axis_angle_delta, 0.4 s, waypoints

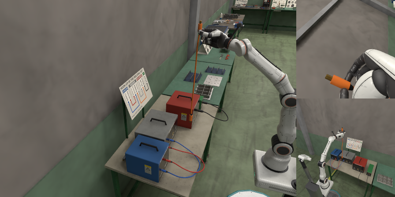R 693 -102 977, 96 20 18, 21 -97 -7, 6, tips 25 46 154, 25 84 155, 9 64 89, -14 61 79, -31 59 72. Base. Camera 524 1272 1318, 30 -80 -52, -94 -33 -3

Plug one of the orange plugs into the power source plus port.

position: 0.0 0.1 0.0; rotation: -0.53 0.63 0.57 0.1; gripper: 0.0; thumb: 0.3 2.0 -0.9; index: 0.4 -1.9 -1.0; middle: 0.0 0.0 0.0; ring: 0.0 0.0 0.0; little: 0.1 0.0 0.0
base: -0.6 -10.4 4.4
